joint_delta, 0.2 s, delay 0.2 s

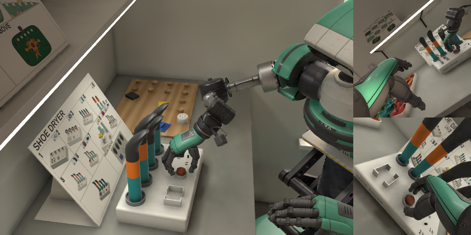R joints 79 36 -57 108 33 -105 74, 592 -145 82, 2 -2 -100, 91 -42 3, 43, tips 15 18 125, 23 75 125, 6 76 125, -10 41 65, -22 39 59. L joints 34 46 12 114 93 -66 -29, 553 245 201, 41 -46 -79, -52 59 -62, 96, tips 15 12 123, 21 -106 124, 4 -106 125, -13 -107 122, -28 -104 102. Torso joints 139. Base. Camera 1035 565 806, -43 -72 -54, -86 51 1

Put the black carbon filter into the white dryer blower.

R528527526537546463491499t500500500i500500500m500500500r500500500l500500499 L501501500501500500502500 B500500500
